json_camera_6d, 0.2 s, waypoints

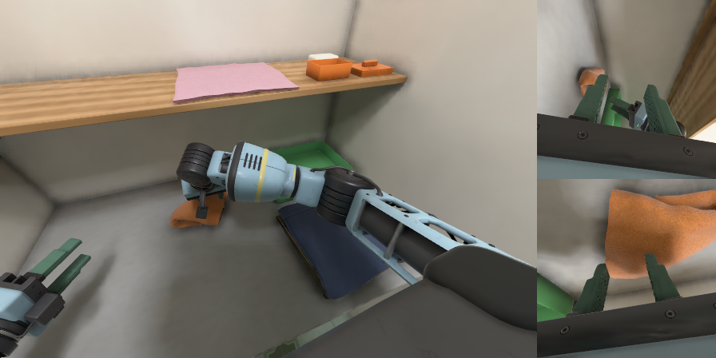R -176 56 594, -13 42 90, -94 23 -24, 45. L -390 151 390, 8 -57 82, 21 -79 -57, 46. Base. Head -22 42. Camera 1327, 0 -74 -67
{"right": {"position": [-0.176, 0.056, 0.594], "rotation": [0.303, 0.880, -0.365, -0.944, 0.225, -0.240], "gripper": 0.045}, "left": {"position": [-0.390, 0.151, 0.390], "rotation": [-0.975, -0.214, -0.054, 0.206, -0.794, -0.572], "gripper": 0.046}, "base": [0.000, 0.000, 0.000], "head": [-0.385, 0.733]}

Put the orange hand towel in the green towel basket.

{"right": {"position": [-0.169, 0.055, 0.609], "rotation": [0.172, 0.896, -0.410, -0.974, 0.093, -0.206], "gripper": 0.045}, "left": {"position": [-0.390, 0.151, 0.390], "rotation": [-0.975, -0.216, -0.056, 0.208, -0.790, -0.576], "gripper": 0.046}, "base": [0.000, 0.000, 0.000], "head": [-0.383, 0.734]}
